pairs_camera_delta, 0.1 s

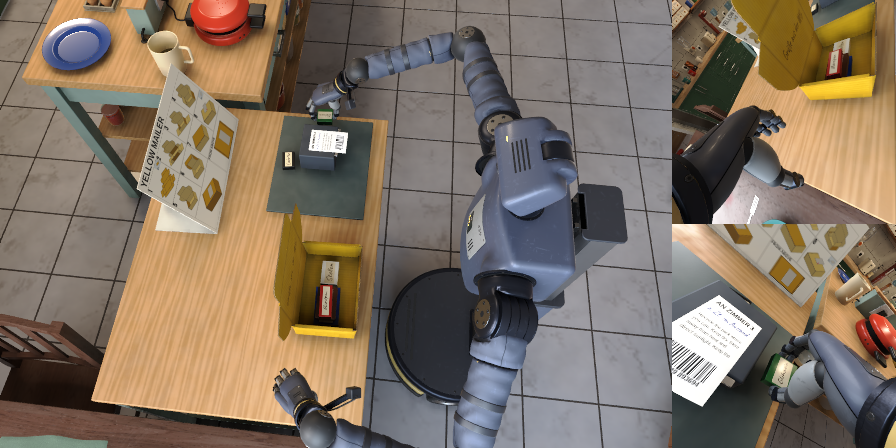R -37 -347 1690, 2 43 90, -100 -4 4, 44, tips 15 17 124, 24 76 126, 6 76 125, -10 43 56, -22 42 51. L -78 403 1253, 3 43 90, 58 73 -36, 80, tips 15 1 125, 21 -94 125, 4 -94 126, -13 -95 122, -27 -96 107. Base. Camera 2304, -3 -43 -90

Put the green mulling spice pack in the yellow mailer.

R: position x=+0 y=-4 z=-8 rotation rx=+0.1 ry=-0.1 rz=+0.0 grip=-14 thumb thumb_x=+1 thumb_y=+23 thumb_z=-5 index index_x=-1 index_y=-13 index_z=-2 middle middle_x=-1 middle_y=-12 middle_z=-3 ring ring_x=+0 ring_y=+0 ring_z=+0 little little_x=+1 little_y=-1 little_z=+1 | L: position x=+0 y=+0 z=+0 thumb thumb_x=+0 thumb_y=+0 thumb_z=+0 index index_x=+0 index_y=+0 index_z=+0 middle middle_x=+0 middle_y=+0 middle_z=+0 ring ring_x=+0 ring_y=+0 ring_z=+0 little little_x=+0 little_y=+0 little_z=+0 | base forward=+0 left=+0 turn_left=+0.0
